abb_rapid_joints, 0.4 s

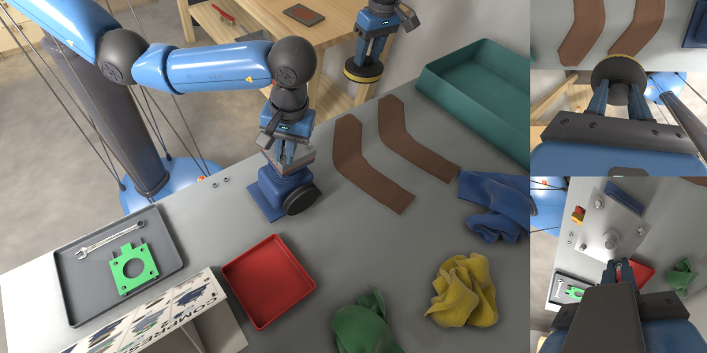R joints -13 43 64 0 -107 -89, 654 -82 1083, 0 0 -100, 98 22 0, 12. L joints 8 49 56 0 -105 135, 689 298 1107, 0 0 -100, -60 -80 0, 36. Torso joints 829. Base. Camera 827 -452 1589, -29 49 -82, 86 51 0
T_ROB_R: MoveAbsJ [-13.2,42.5,64.3,-0.2,-106.5,-89.3], vmax, fine, tool0;
T_ROB_R: g_MoveTo 12.2;
T_ROB_L: MoveAbsJ [7.8,48.9,56.4,0.2,-105.3,135.1], vmax, fine, tool0;
T_ROB_L: g_MoveTo 36.1;
Set_torso [828.9];
Set_base [0.0,0.0,0.0];

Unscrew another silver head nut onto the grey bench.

T_ROB_R: MoveAbsJ [-13.1,42.6,64.2,0.1,-107.0,-140.1], vmax, fine, tool0;
T_ROB_R: g_MoveTo 0.2;
T_ROB_L: MoveAbsJ [7.8,48.7,56.9,0.2,-105.6,135.1], vmax, fine, tool0;
T_ROB_L: g_MoveTo 0.0;
Set_base [-0.1,0.0,0.0];
